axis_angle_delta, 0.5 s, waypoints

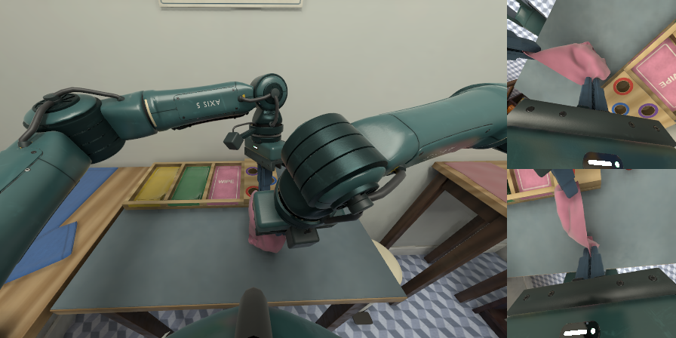R 298 -52 119, 33 4 -94, 12 -99 0, 2. L 409 -26 115, -22 0 -98, 85 50 -19, 2. Base. Head 0 37. Camera 116 0 396, 80 0 -60, 0 -100 0

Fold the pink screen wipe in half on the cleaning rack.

right position: -0.4 0.8 1.3; rotation: 0.12 -0.99 -0.12 0.5; gripper: 0.0
left position: -0.2 0.6 1.7; rotation: -0.01 -0.89 0.46 1.1; gripper: 0.1
